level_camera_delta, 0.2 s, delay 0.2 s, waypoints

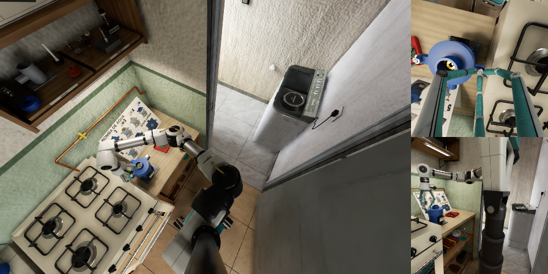R -485 1023 245, -1 100 0, -75 0 -66, 15, tips 0 -13 198, 11 13 199, -10 7 198. Base. Camera 1985, 0 89 46, 100 0 0

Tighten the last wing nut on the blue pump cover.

R502500498500500499521t500484502i509499500m491505501 B500500500
